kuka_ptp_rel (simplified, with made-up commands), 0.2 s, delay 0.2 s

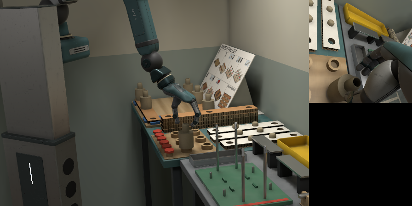R joints 90 56 111 -24 0, 76 -533 100, 0 0 -100, 0 -100 0, 47, tips 15 15 124, 21 78 126, 4 78 125. Torso joints 868. Base. Camera -1253 -1202 563, 83 49 -25, 50 -87 -6

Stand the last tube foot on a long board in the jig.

PTP_REL {A1 0.05, A2 0.11, A3 -0.06, A4 -0.04, A5 -0.03}
